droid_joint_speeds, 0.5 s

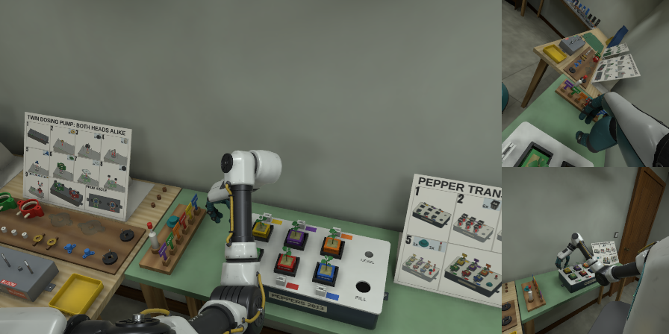R joints 40 18 91 56 -109 -54, 541 -239 185, 7 1 -100, 30 95 3, 20, tips 15 29 125, 24 65 126, 6 65 125, -10 41 66, -22 39 60. Torso joints 424. Base. Camera -259 -368 997, 78 5 -63, 2 -100 -6

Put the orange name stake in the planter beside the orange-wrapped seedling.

[0.24, -0.54, -0.55, -0.54, 0.20, -0.13, 0.79, 0.000, 0.000, 0.000, 0.000, 0.000, 0.000, 0.000, 0.000, 0.000, 0.000, 0.000, 0.000, 0.000, 0.000, 0.000, 0.000, 0.000, 0.000, 0.000]
